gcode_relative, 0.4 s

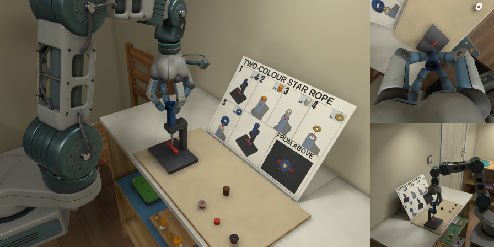R 517 53 993, 0 0 -100, -100 5 0, 42, tips 0 -30 157, 30 0 158, 0 31 157, -30 0 158. Camera 152 -636 1440, 43 71 -55, 86 -51 0

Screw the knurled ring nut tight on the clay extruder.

G91 G1 X-0.2 Y0.6 Z0.1 A0.0 B0.0 C0.0 S31.9
M100 (thumb) 0.0 5.1 0.0
M100 (index) -4.4 0.0 0.0
M100 (middle) 0.0 -4.6 0.1
M100 (ring) 6.1 0.0 0.0
